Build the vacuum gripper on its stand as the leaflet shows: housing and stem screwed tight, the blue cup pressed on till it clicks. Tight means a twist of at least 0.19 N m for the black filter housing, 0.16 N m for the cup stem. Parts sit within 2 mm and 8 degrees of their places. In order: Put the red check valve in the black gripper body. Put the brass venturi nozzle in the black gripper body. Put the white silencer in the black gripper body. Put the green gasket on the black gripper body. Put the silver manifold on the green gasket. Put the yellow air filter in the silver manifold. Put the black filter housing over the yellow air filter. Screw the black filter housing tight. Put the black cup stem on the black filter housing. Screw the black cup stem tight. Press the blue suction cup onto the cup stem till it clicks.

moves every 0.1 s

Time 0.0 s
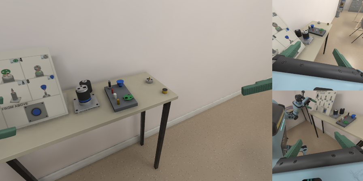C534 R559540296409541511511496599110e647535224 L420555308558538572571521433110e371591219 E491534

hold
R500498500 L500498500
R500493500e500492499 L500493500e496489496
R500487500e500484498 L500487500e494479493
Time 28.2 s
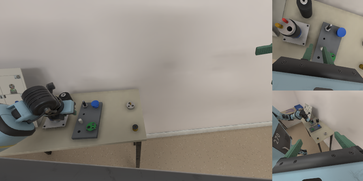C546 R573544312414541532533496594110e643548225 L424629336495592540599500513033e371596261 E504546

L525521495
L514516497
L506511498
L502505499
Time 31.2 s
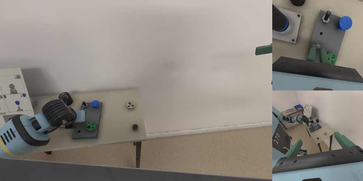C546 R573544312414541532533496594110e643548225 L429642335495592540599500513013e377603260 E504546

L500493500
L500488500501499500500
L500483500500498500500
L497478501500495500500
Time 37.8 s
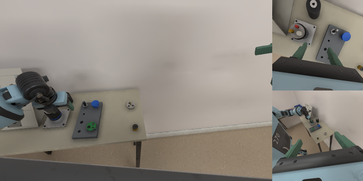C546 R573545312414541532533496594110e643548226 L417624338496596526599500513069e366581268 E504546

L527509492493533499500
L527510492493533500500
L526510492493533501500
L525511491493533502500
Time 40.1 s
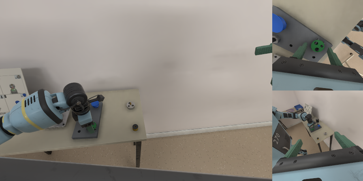C546 R574545312414541532533496594110e643548226 L444642329500600500541500409069e382591283 E504546

L501506500501500500500
hold
hold
hold
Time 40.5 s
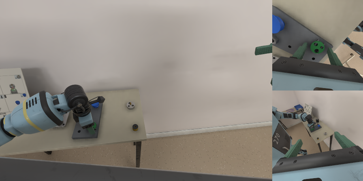C546 R574545312414541532533496594110e643548226 L444644329500600501541501409069e382592282 E504546

hold
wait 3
L500500500500500500460
L500500500500500500460
L500500500500500500460
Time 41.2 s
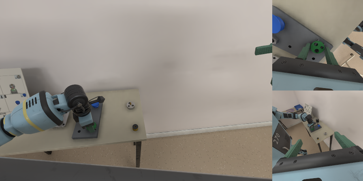C546 R574545312414541532533496594110e643548226 L444644329500600501541501409046e382591282 E504546

L500500500500500500460
L500500500500500500490
L500500500500500500490
L500498500500500500490
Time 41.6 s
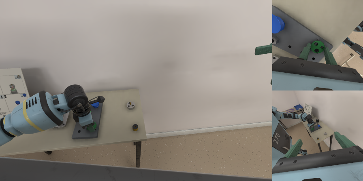C546 R574545312414541532533496594110e643548226 L444644329500600501541501409046e382591282 E504546

L500494500500499500500
L499488501500495500500
L497484501500488500500
L493480502500480500500
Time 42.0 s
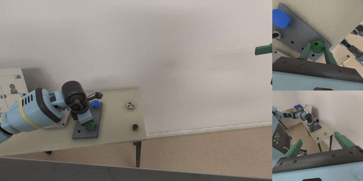C546 R574545312414541532533496594110e643548226 L443638329500600501552501414045e381590283 E504546

L488477504500474500500
L483477505499470500500
L480480505499469500500
L479483506500468501500
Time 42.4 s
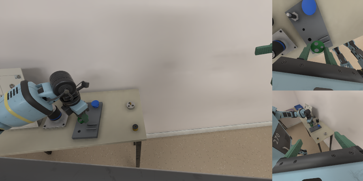C546 R574545312414541532533496594110e643548226 L436629331500600500583500445046e378587282 E504546

L478485507500468501500
L478487507500468500500e490489496
L477488507500467500500e488484496
L477489507500467500500
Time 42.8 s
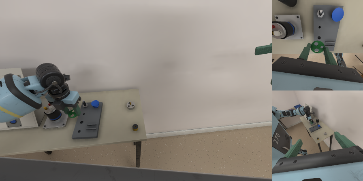C546 R573544312414541532533496594110e643548226 L426623334500600501600500491045e374583280 E504546

L477490507500468500500
L477492506500468500500
L477491507500468501500
L476492507500468501500
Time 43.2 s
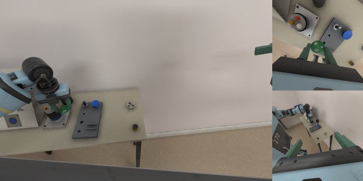C546 R574545312414541532533496594110e643548226 L417619338499600500592501538046e371580278 E504546

L475493508500468500500
L474495508500468500500
L473495508500468500500
L473497507500468501500
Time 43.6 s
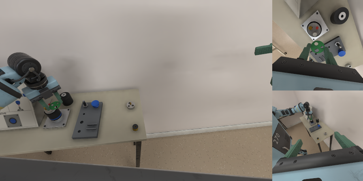C546 R574545312414541532533496594110e643548226 L405617341500600500564500577045e368578275 E504546

L473498507500469501500
L474501507500472501500
L477504507500477500500
L484506504500483500500
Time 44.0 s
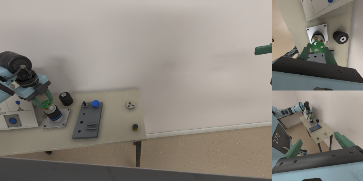C546 R574545312414541532533496594110e643548226 L395618344500600499530501595045e367577274 E504546

L491506502501489501500
L497505501501495501500
L500503500500498500500
hold
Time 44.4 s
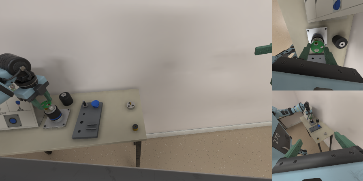C546 R574545312414541532533496594110e643548226 L394620344499600500523500597045e367578273 E504546

L500500500
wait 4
L501501500
L501503500500500499500
L502505500
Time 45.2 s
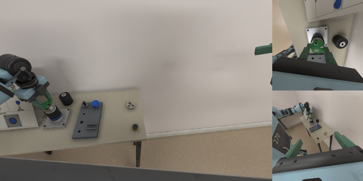C546 R574545312414541532533496594110e643548226 L394620344500600500523500597045e367578273 E504546

L501506500500501499500
L500506499
L500506499
L500506500
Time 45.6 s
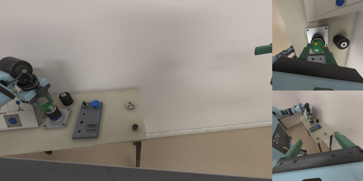C546 R574545312414541532533496594110e643548226 L394623344501600500524500597045e367578273 E504546

L500506500
L500506500
L500506500
L500505500
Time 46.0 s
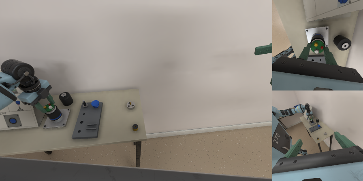C546 R574545312414541532533496594110e643548226 L394626344501600499524500597045e367579272 E504546

L500504500
L500504500
hold
hold
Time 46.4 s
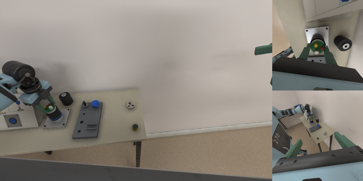C546 R574545312414541532533496594110e643548226 L394627344501600500524500597045e367580272 E504546

L500500500500500500524
hold
hold
hold
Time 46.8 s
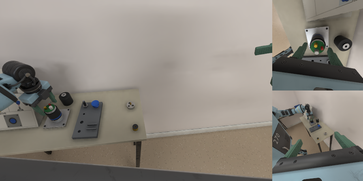C546 R574545312414541532533496594110e643548226 L394627344501600500524500597069e367580272 E504546

hold
L500497500
L500492500
L502487501
L505485502
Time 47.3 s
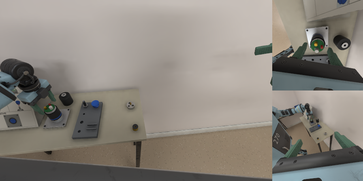C546 R574545312414541532533496594110e643548226 L395624344501600500524500597069e367579273 E504546

L516488504500501500500
L529494507500502500500
L541499509500504500500
L549502511500505500500e522507526
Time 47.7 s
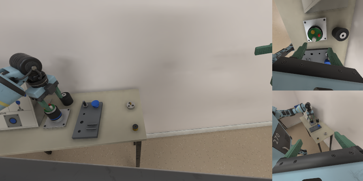C546 R574545312415541532533496594110e643548226 L406620347501600500527500596069e372581279 E504546

L553504512500506500500e524504528
L554505513500506500500e527504529
L554506513500506500500e528501529
L553507513500506500500e531502527
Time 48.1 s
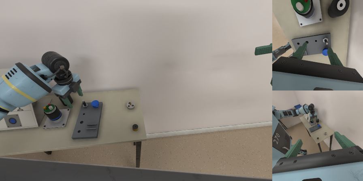C546 R573545312414541532533496594110e643548226 L429622351500600499535500594069e383582291 E504546

L553507512500506500500
L553508512500506500500
L553509512500506500500
L553509512501506500500
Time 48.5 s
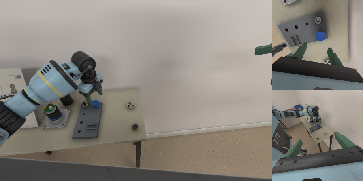C546 R573545312415541532533496594110e643548226 L452626356500600499543501590069e400584301 E504546

L553510512501506500500
L552511512500506500500
L551512512500506499500
L550513512501505499500
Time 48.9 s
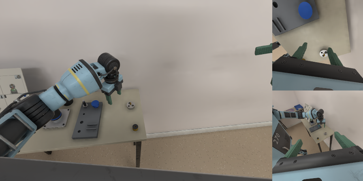C546 R574545312415541532533496594110e643548226 L475630361500600499551501586069e420585308 E504546

L544514511501505500500
L536514509501504500500
L523512506
L512510503501501500500
